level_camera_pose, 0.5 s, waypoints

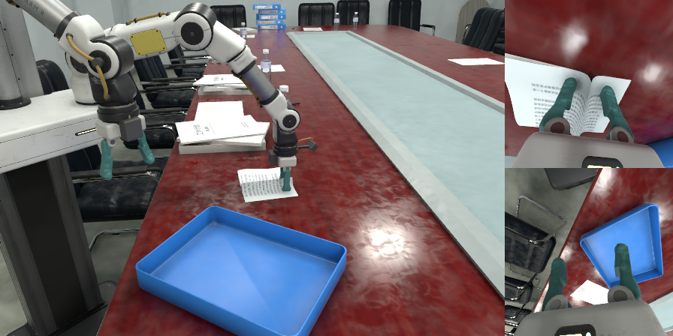R -236 305 647, 0 100 0, 69 0 72, 72. L 83 519 968, 0 100 0, 12 0 -99, 36. Camera 535, -1 44 90, 100 2 0
R441576412500600500569500572072 L521630492500600500512500401036

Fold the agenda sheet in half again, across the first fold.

L521630492500600500512500401026
